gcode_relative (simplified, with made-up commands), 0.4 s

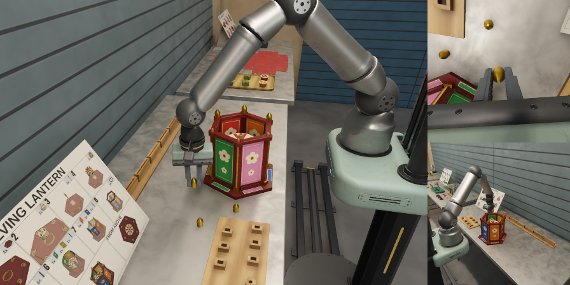R 535 230 930, 0 0 -100, 97 26 0, 18. Base. Camera 323 952 1514, 18 -84 -52, -98 -20 0

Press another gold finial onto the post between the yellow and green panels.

G91 G1 X4.7 Y-42.9 Z91.1 A0.0 B0.0 C0.0 S0.0
